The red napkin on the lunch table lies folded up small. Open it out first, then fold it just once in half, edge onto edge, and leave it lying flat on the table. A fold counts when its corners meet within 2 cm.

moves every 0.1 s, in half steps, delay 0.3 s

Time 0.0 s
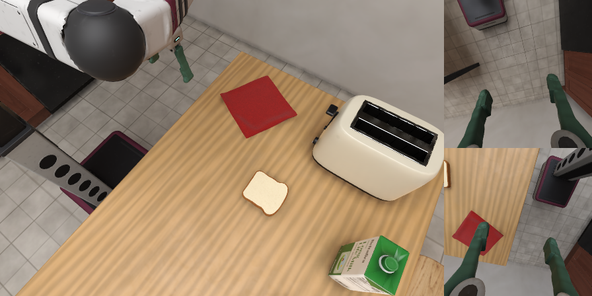C563 R467625370500600500419500558100e466554312 L391632515500600500419500558100e359595466

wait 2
R501504502502504499500
R505508506504510499500
R507514510507518500500
R510520513510526500500
R512524516512532499500
R515530519514540499500
R515536523517546499500
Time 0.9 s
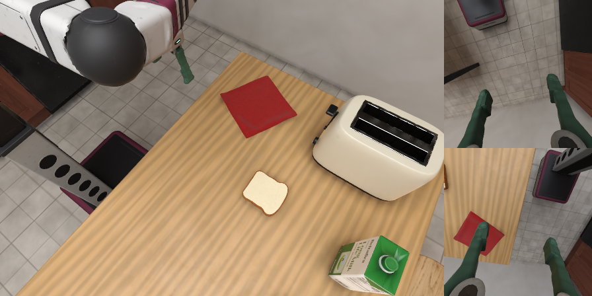C563 R468627371500600503423498564100e465557312 L391632515500600500419500558100e359595466

R517540525520552503500
R518544527521558504500
R515544536526566508500
R504526565539572521500
R492490604560578539500
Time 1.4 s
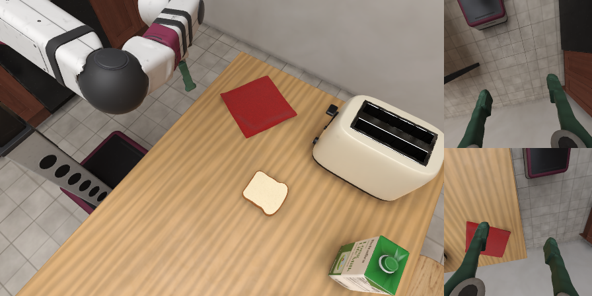C563 R472636376504599517455487588100e463570309 L391632515500600500419500558100e359595466

R494448633577582555500 L498500501
R510414636584584567500
R538390622587586577500
R565380599590590588500
R595380568591590596500
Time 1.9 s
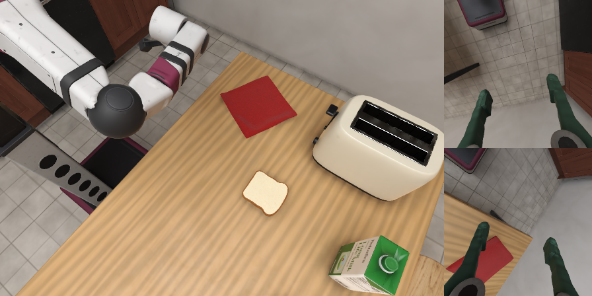C563 R473637399501582557531446578100e457587310 L391632515500600500419500558100e359595466

R621390533593588602500
R640412496597588610500
R646442467603586618500
R632476455605576621500
R610506453605562621500
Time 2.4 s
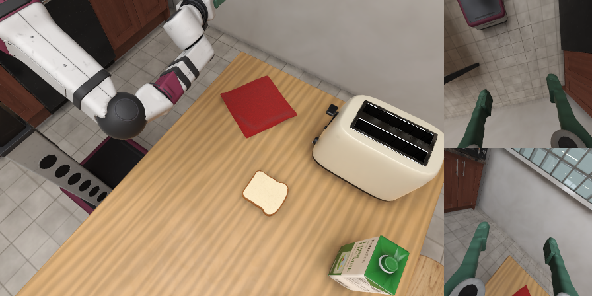C563 R494607422525522594596486477100e453600317 L391632515500600500419500558100e359595466

R590534459604556617500
R570562464605554614500
R556584468602554611500
R551594468597560607500
R549590468583564602500
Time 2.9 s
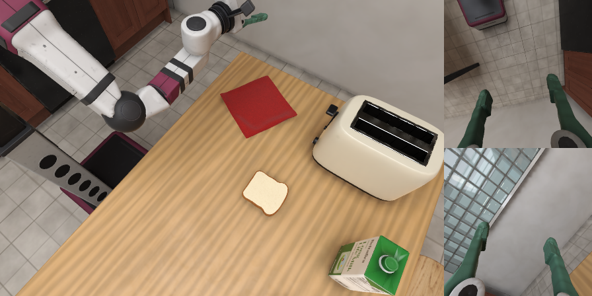C563 R527603411575502566514597481100e448612329 L391632515500600500419500558100e359595466

R538580471569564593500
R519570478556560586500
R497564490546556583500
R479556499537550578500
R468548497522542571500
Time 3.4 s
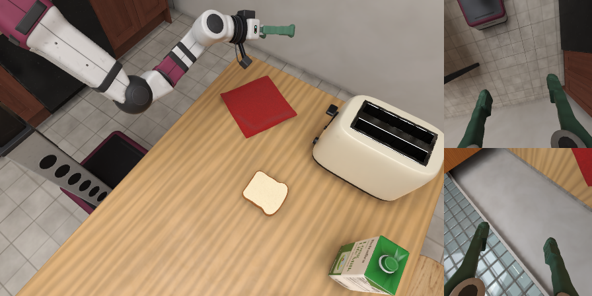C563 R540627403585541534448548571100e450615344 L391632515500600500419500558100e359595466

R470540480502528562500
R478532459482510552500
R485522444472494546500
R486510443476486541500
R484500449482486536500
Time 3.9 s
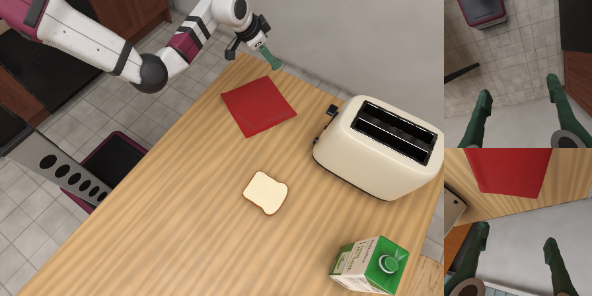C563 R535643399549586517473496596100e461606353 L391632515500600500419500558100e359595466

R481496459487488533500
R481492469492490526500
R484492479495492519500
R489494486495494514500
R494496492499496508500
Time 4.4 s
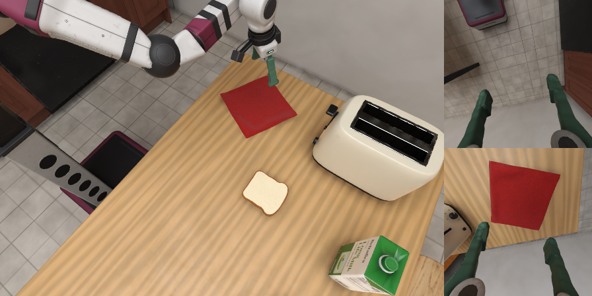C563 R531645386517598505464502593100e468598354 L391632515500600500419500558100e359595466

hold
hold
hold
R500502500 L500504500
R500512500e500514500 L500514500e500514500
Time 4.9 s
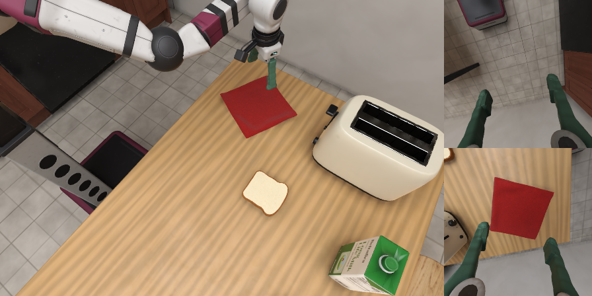C563 R528644383505600503459499591100e470594354 L391632515500600500419500558100e359595466

R500528500e500530500 L499528498e500530500
R500542500e498540501 L500540500e500540500
R500550500e498544504 L501550502e499544498
R500548500e498544504 L500548500e499544498
R500542500e498542501 L499540498e500542500
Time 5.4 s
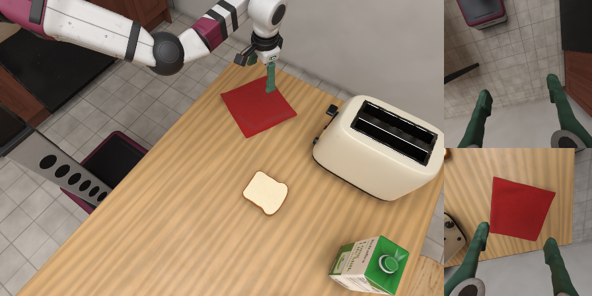C563 R528648383505600503459500591100e470598354 L391636515500600500419500558100e359599466

R499540498e498542501 L499540498e500542500
R499540498e500542500 L500542500e500540500
R500542500e500542503 L500542500e500540500
R500538500e501540502 L500538500e500540500
R498538501e500540500 L500538500e500540500
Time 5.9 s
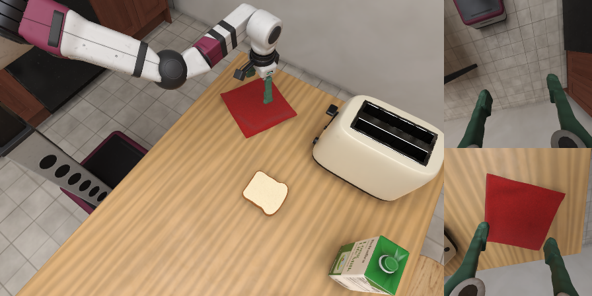C563 R528662382505600503459500591100e469612354 L391650515500600500419500558100e359613466

R498536501e500540500 L500538500e500538500
R500536500e501538502 L498534501e501538502
R500526500e503536498 L500526500e500536503
R500514500e503522498 L500514500e500522503
hold
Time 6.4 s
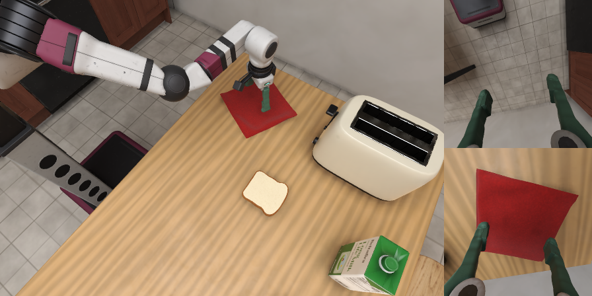C563 R528672383505600503459500591100e469621354 L391660515500600500419500558100e359622466

R499498498
hold
hold
R504512502
R508522504
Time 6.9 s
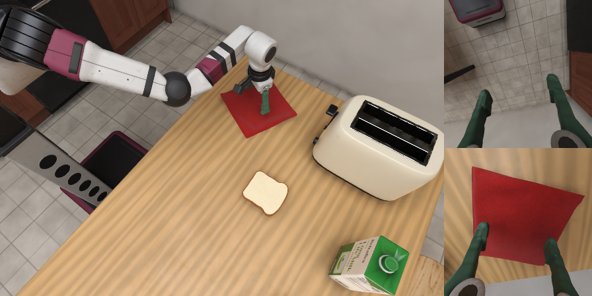C563 R528674383505600503459500591100e470625354 L391663515500600500419500558100e359626466

R508526504
R507522502499500498500
R504512502
hold
hold
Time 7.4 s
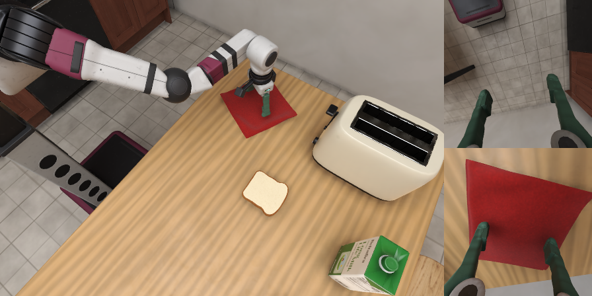C563 R530679383505600503459500591100e470626357 L391663515500600500419500558100e359626466

hold
R499502498
R499504498
R500506500
R500508500
R500508500
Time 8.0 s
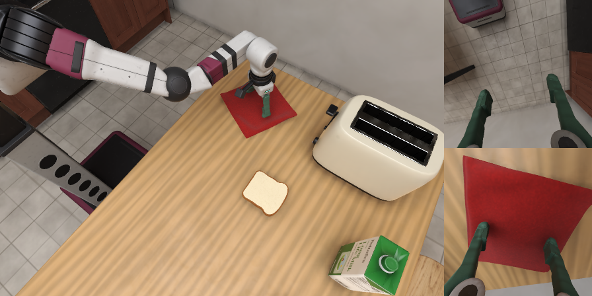C563 R530680383506600502459500591100e469626358 L391663515500600500419500558100e359626466

R500508500
R500508500
R500508500
R500508500
R500508500
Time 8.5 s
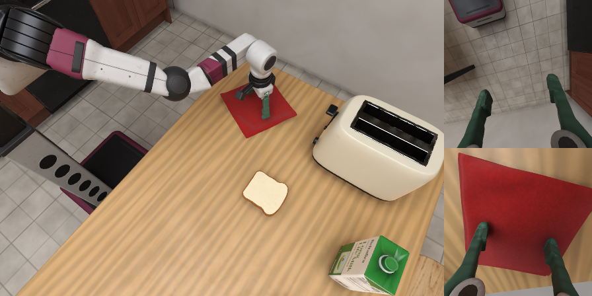C563 R530682383506600502459500591100e469627359 L391663515500600500419500558100e359626466

R500500500
hold
hold
hold
hold
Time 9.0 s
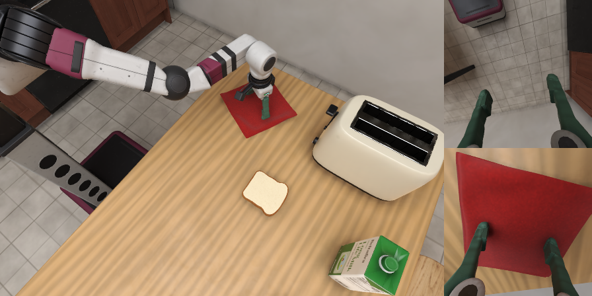C563 R530683383506600502459500591100e469627360 L391663515500600500419500558100e359626466

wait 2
R500502500
R496502498500498500500
R474502495500486500500
R450502488500474500500
R438502482498468501500
R433502481500468503500
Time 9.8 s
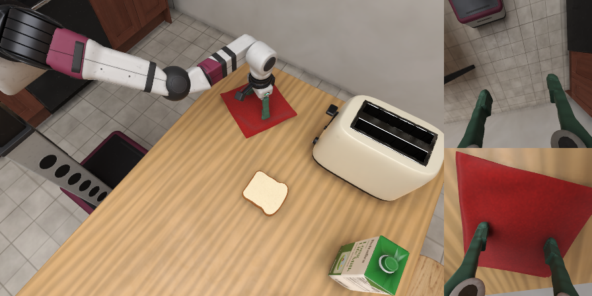C563 R530683383506600502458500591100e469627359 L391663515500600500419500558100e359626466

R432502484500468503500
R435502484500466503500
R435502484500466503500
R439500483501470502500
R463482488500482500500
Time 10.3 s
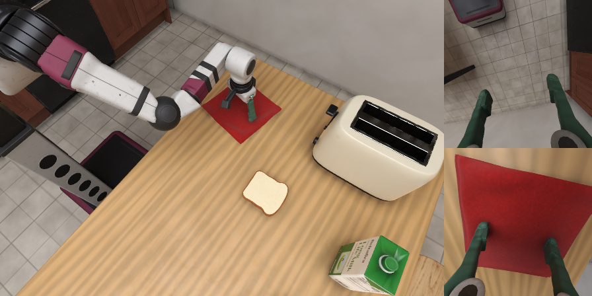C563 R514683379505600504435501576100e462634340 L391663515500600500419500558100e359626466

R488468497498492501500
R498476501
hold
R500498500
hold
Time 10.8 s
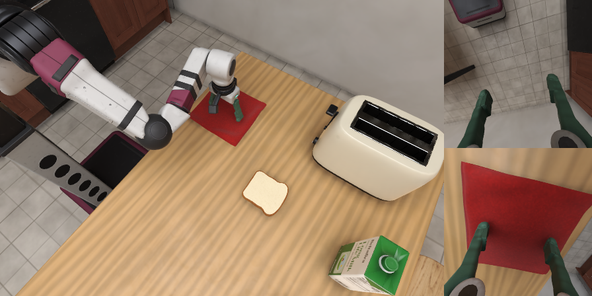C563 R502679376504600504420501561100e459632328 L391663515500600500419500558100e359626466

R498498504501500502460
R495490526504500502460
R490482550507500502460
R487482563507500502500
R486486564507498502500
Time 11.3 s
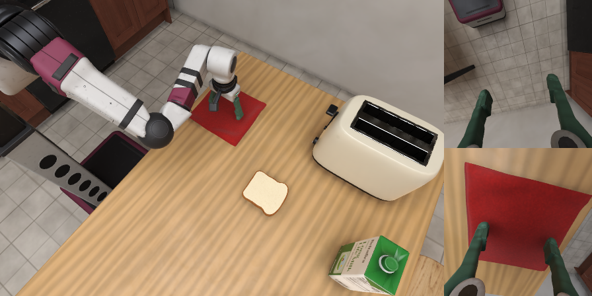C563 R502678377503600505420500560100e460631328 L391663515500600500419500558100e359626466

R487492565508498501460
R490498566509498496460
R491504564509496486460
R492508559508496481460
R495504536505498486460
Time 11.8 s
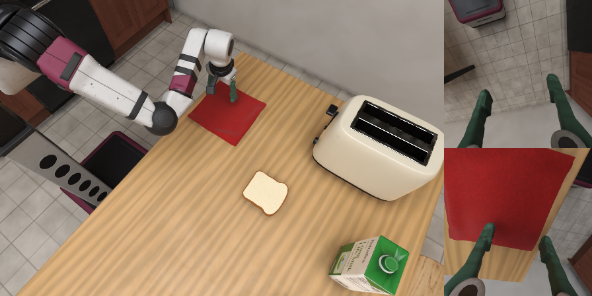C563 R499674393502599511420494559078e460636341 L391663515500600500419500558100e359626466

R498500511501500494463
R500500500
hold
hold
hold
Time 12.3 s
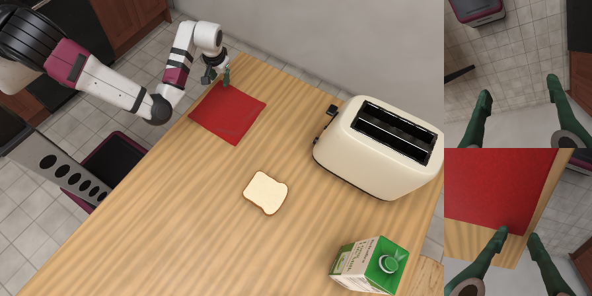C563 R497675405512598517418500557033e454644352 L391663515500600500419500558100e359626466

R500508503
R500516503
R500518503499500498500
R500518503
R500518503
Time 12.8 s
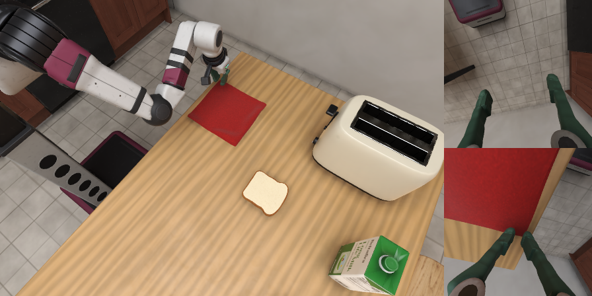C563 R497677405512598517418500557014e453645352 L391663515500600500419500558100e359626466

R498516501499500498500
R498510501
hold
hold
hold
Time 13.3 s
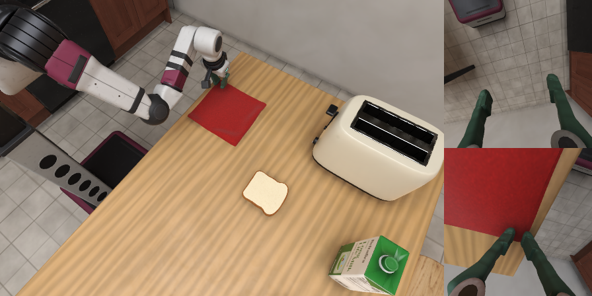C563 R497681406513598516418501557014e451647354 L391663515500600500419500558100e359626466

R500502500
R500504500
R500506500
R500508500
R500508500
R500500500
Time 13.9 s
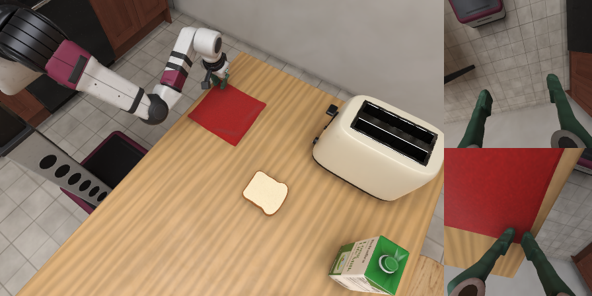C563 R497682406513598516418502557014e451647354 L391663515500600500419500558100e359626466

hold
hold
hold
hold
hold
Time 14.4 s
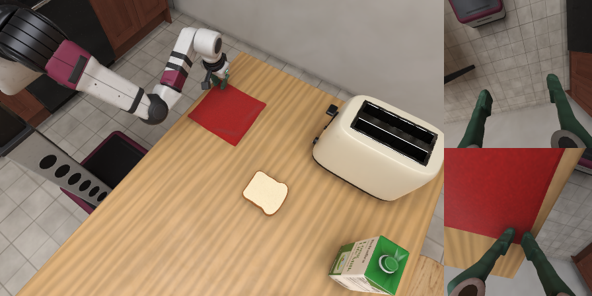C563 R497682406513598515418502557014e450647354 L391663515500600500419500558100e359626466

R499502498502500499500
R499502498502500499507
R502502496
R505502494500500500514
R506500495
R506500495500500500517
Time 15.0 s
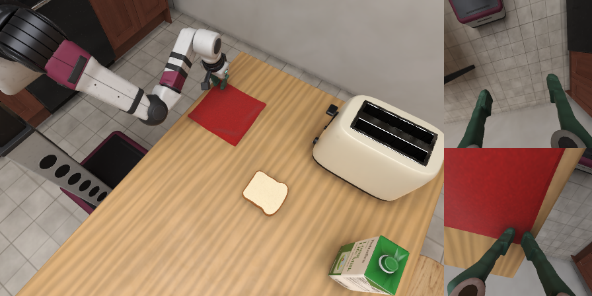C563 R497682406514598516418502557014e450647354 L391663515500600500419500558100e359626466

R506500495
R506502495501500502509
R506502495
R506502495500500500510
R506502495
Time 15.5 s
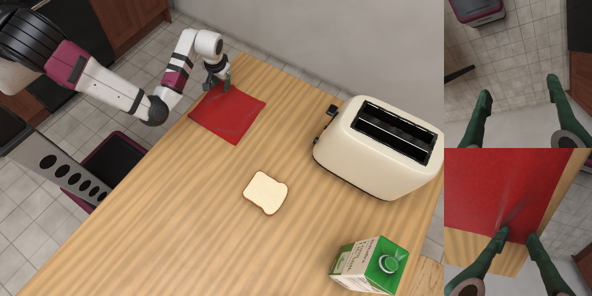C563 R499682405514598516418502557033e451646352 L391663515500600500419500558100e359626466

R505502496
R503502498
hold
hold
R502498499
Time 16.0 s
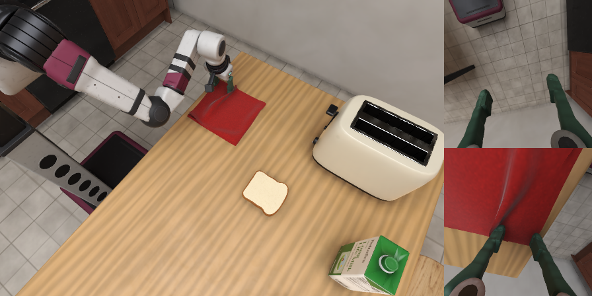C563 R500682404513598517418501557047e453645351 L391663515500600500419500558100e359626466

R502482499
R500468500
R499474498
hold
hold
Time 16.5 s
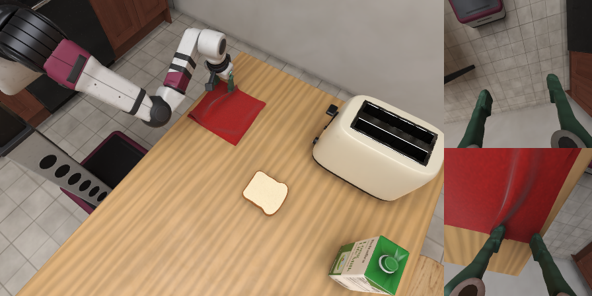C563 R501679403513598517418501558047e453645351 L391663515500600500419500558100e359626466

hold
hold
R506490498501498502493
R515484493
R527488482501500502500
R535498476
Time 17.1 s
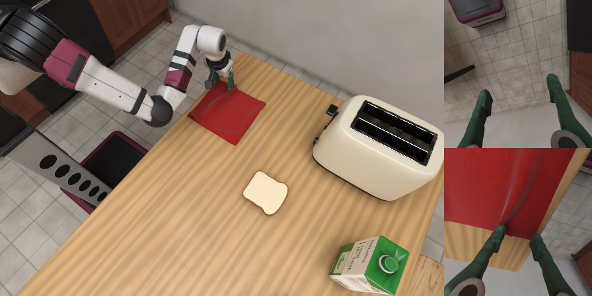C563 R501677403513598517418501558047e455643350 L391663515500600500419500558100e359626466

R527512482
R513522490
R505526496
R502524499
R499516498
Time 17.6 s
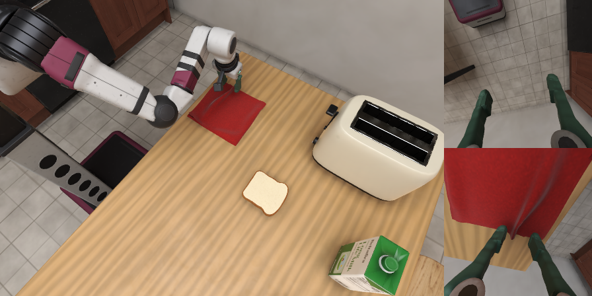C563 R507676399512598518418500557040e459638346 L391663515500600500419500558100e359626466

hold
hold
R500500500500500500460
hold
hold
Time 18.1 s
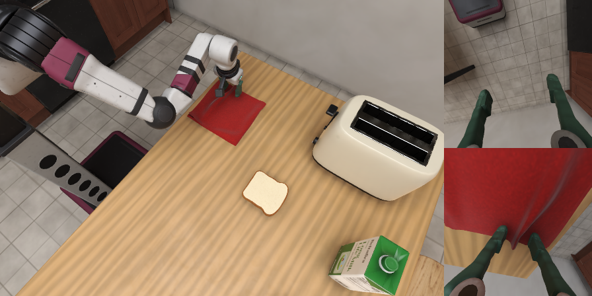C563 R508681399512598518418500557040e458640347 L391663515500600500419500558100e359626466

hold
hold
hold
hold
hold
hold
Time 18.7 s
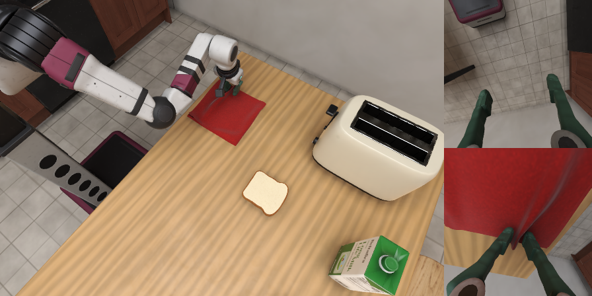C563 R508681399512598518418500557014e458640347 L391663515500600500419500558100e359626466

hold
hold
hold
hold
hold
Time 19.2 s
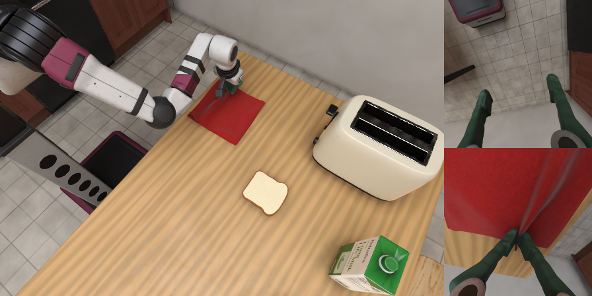C563 R508681399512598518418500557002e458640347 L391663515500600500419500558100e359626466

hold
hold
R505480496
R511460492
R523448480
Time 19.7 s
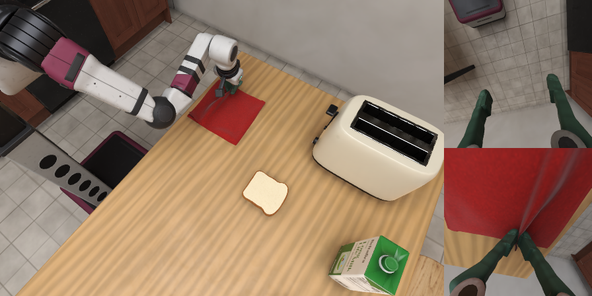C563 R508681399512598518418500557001e458640347 L391663515500600500419500558100e359626466

R532450473
R524468482
hold
R500498500
hold
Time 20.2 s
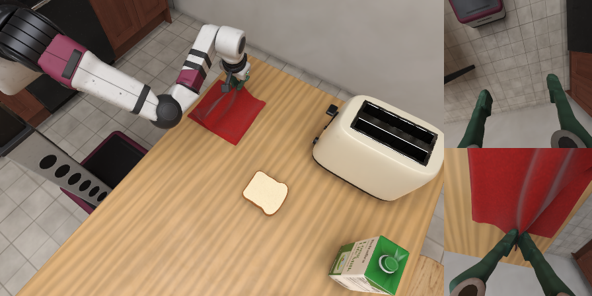C563 R513670394512598518418500557001e465631342 L391663515500600500419500558100e359626466

hold
hold
hold
hold
hold
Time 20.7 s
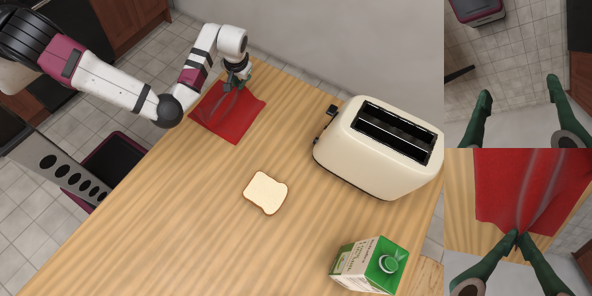C563 R513670394512598518418500557001e465631341 L391663515500600500419500558100e359626466

hold
hold
hold
hold
hold
hold
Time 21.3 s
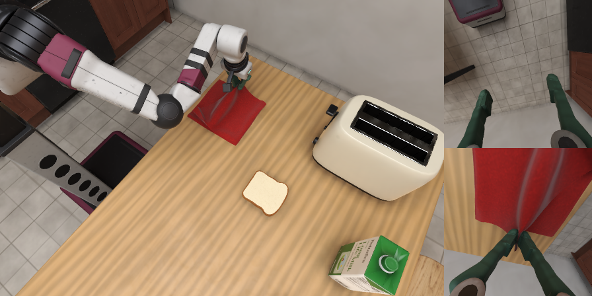C563 R513670394512598518418500557001e465631341 L391663515500600500419500558100e359626466

hold
hold
hold
hold
hold
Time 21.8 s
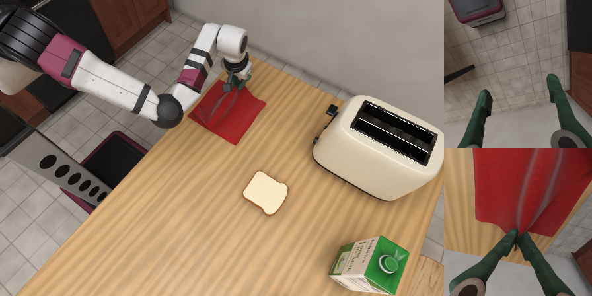C563 R513670394512598518418500557001e465631341 L391663515500600500419500558100e359626466

hold
hold
hold
R500500500
hold
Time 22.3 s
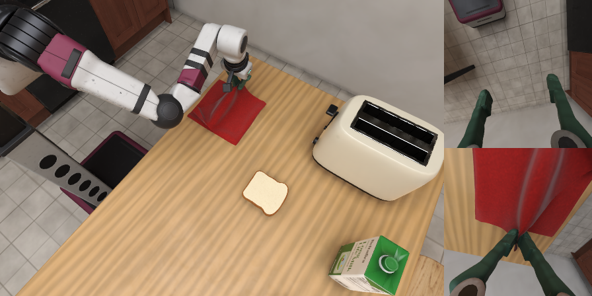C563 R513670394512598518418500557001e465631341 L391663515500600500419500558100e359626466

hold
hold
hold
hold
hold
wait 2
